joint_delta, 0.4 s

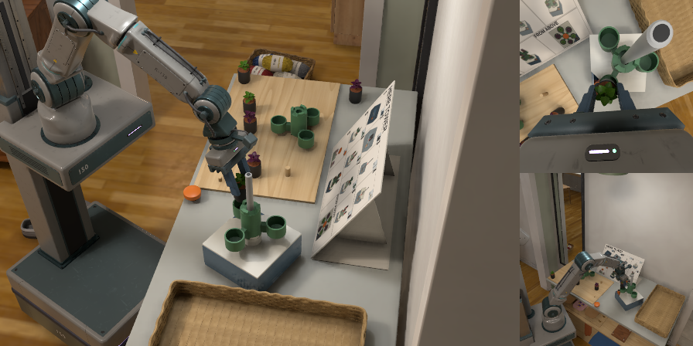R joints 12 30 20 97 -17 38 14, 648 33 203, 29 1 -96, 5 -100 0, 38. Torso joints 505. Camera 1449 -886 1399, -45 56 -69, 80 60 -3

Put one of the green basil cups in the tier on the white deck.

R503504499495499498496492
